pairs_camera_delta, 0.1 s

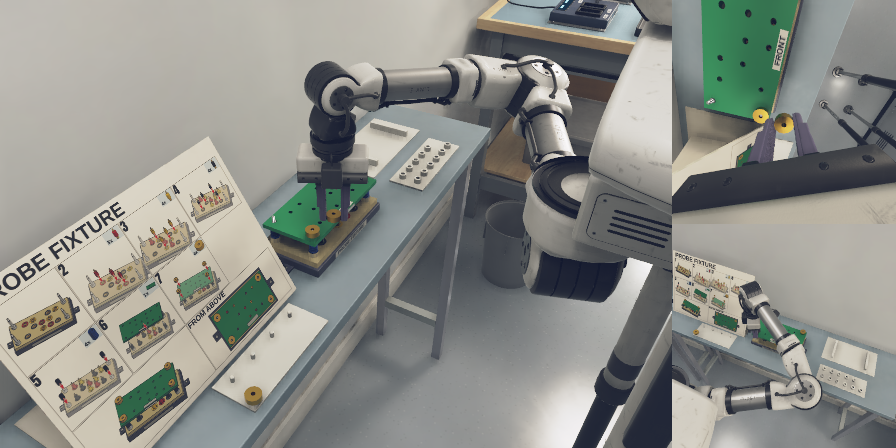R -4 -20 978, 1 79 61, 100 2 -4, 25. Base. Camera 710, -1 -79 -61

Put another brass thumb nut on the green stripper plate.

position x=+13 y=-23 z=+28 rotation rx=-0.1 ry=-7.9 rz=-6.1 grip=-25 | base forward=+0 left=+0 turn_left=+0.0
